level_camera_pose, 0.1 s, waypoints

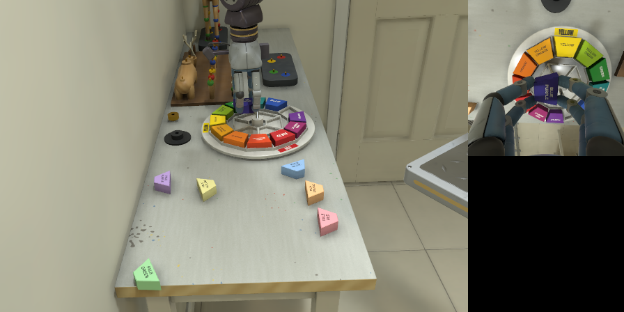R 8 455 946, 0 100 0, -9 0 100, 33, tips 19 -24 146, 18 25 146, -18 24 146, -18 -24 146. Base. Camera 550, -2 54 84, 100 5 0
R502614486500600500491500600033t500500500i500500500m500500500r500500500 B500500500

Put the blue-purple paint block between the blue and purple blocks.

R504614488500600500501500600019t500507498i500489497m500491497r500510497
